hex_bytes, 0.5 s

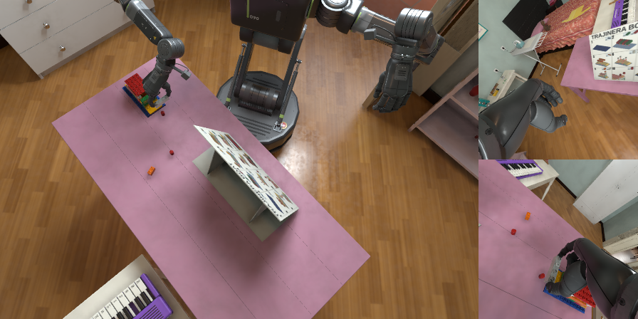R -277 1090 676, 0 100 0, -74 0 -67, 39, tips 15 11 124, 15 83 125, 6 45 62, -10 42 56, -22 42 51. L 431 815 512, -1 100 0, 8 0 100, 26, tips 15 -26 124, 21 -67 126, 4 -67 125, -12 -68 122, -28 -70 109. Base. Camera 1223, 2 93 37, 100 -3 0

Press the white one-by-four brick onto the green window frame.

4508A98A4807805844C2080080080080080080080080080080080080080080080080780E7F8800800800BAE800800800800800800800800800800800800800800800800800800
